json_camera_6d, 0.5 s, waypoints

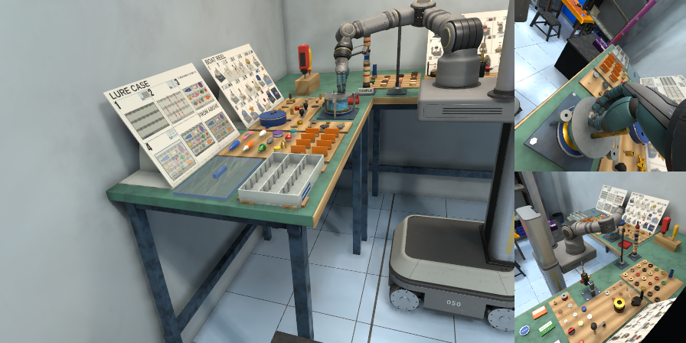R 323 -309 1366, 11 90 41, -43 42 -80, 12, tips 13 27 105, 20 52 106, 6 52 106. Base. Camera 1223, -11 -90 -42
{"arm": {"position": [0.323, -0.309, 1.366], "rotation": [0.896, 0.087, -0.436, -0.430, 0.419, -0.800], "gripper": 0.012, "thumb": [0.013, 0.027, 0.105], "index": [0.020, 0.052, 0.106], "middle": [0.006, 0.052, 0.106]}, "base": [0.000, 0.000, 0.000]}

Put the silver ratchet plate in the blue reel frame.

{"arm": {"position": [0.316, -0.360, 1.343], "rotation": [0.897, 0.086, -0.434, -0.428, 0.418, -0.802], "gripper": 0.012, "thumb": [0.012, 0.027, 0.105], "index": [0.020, 0.052, 0.106], "middle": [0.006, 0.052, 0.106]}, "base": [0.000, 0.000, 0.000]}
